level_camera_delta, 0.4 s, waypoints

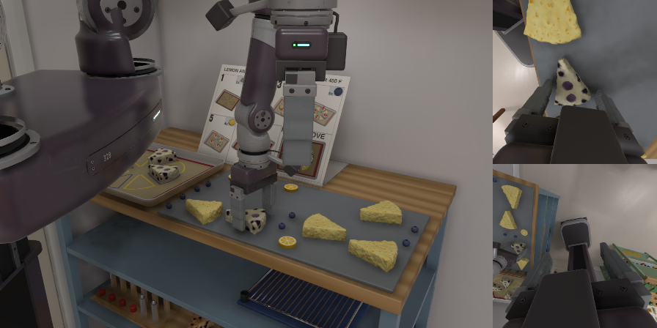R 56 156 467, 0 100 0, -11 0 -99, 94. L 13 452 826, -1 100 0, 69 1 73, 84. Base. Camera 480, 0 37 93, 100 1 0

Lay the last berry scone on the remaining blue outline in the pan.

R500500500 L500500500500500500470 B500500499
